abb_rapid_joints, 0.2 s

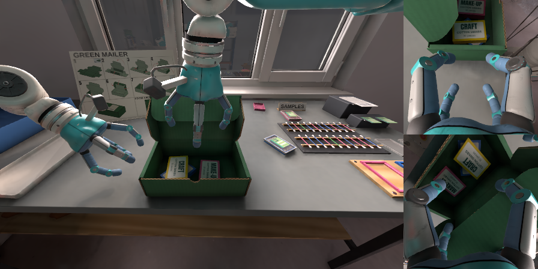R joints 80 23 -74 98 70 -85 90, 423 9 892, 17 8 -98, 99 0 17, 96, tips 0 -56 123, 56 0 123, 0 54 123, -56 0 123. L joints 34 58 -50 105 97 -53 80, 402 178 812, 0 -69 -72, -70 -52 49, 65, tips 0 40 123, 39 0 123, 0 -39 123, -40 0 123. Torso joints 433. Base. Head 0 35. Camera 165 0 1042, 82 0 -57, 0 -100 0
T_ROB_R: MoveAbsJ [79.6,22.8,-73.6,97.7,70.2,-84.7,89.5], vmax, fine, tool0;
T_ROB_R: g_MoveTo 96.2;
T_ROB_R: Set_thumb [0.0,-56.1,123.0];
T_ROB_R: Set_index [55.6,0.0,123.2];
T_ROB_R: Set_middle [0.0,53.5,123.5];
T_ROB_R: Set_ring [-55.8,0.0,123.0];
T_ROB_L: MoveAbsJ [34.3,57.9,-50.0,105.3,97.0,-53.4,79.8], vmax, fine, tool0;
T_ROB_L: g_MoveTo 65.3;
T_ROB_L: Set_thumb [0.0,39.6,123.4];
T_ROB_L: Set_index [39.4,0.0,122.9];
T_ROB_L: Set_middle [0.0,-39.1,122.8];
T_ROB_L: Set_ring [-39.9,0.0,123.0];
Set_torso [432.6];
Set_base [0.0,0.0,0.0];
Set_head [0.0,35.0];

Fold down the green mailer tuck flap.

T_ROB_R: MoveAbsJ [79.5,22.8,-73.6,97.5,70.5,-84.7,89.3], vmax, fine, tool0;
T_ROB_R: g_MoveTo 81.5;
T_ROB_R: Set_thumb [0.0,-55.8,122.9];
T_ROB_R: Set_index [57.4,0.0,122.9];
T_ROB_R: Set_middle [0.0,43.5,124.5];
T_ROB_R: Set_ring [-57.1,0.0,122.9];
T_ROB_L: MoveAbsJ [35.3,55.5,-51.4,104.9,94.8,-53.0,81.6], vmax, fine, tool0;
T_ROB_L: g_MoveTo 65.6;
T_ROB_L: Set_thumb [0.0,39.8,122.6];
T_ROB_L: Set_index [39.7,0.0,122.9];
T_ROB_L: Set_middle [0.0,-39.0,122.6];
T_ROB_L: Set_ring [-40.5,0.0,122.6];
Set_base [0.2,0.0,0.0];
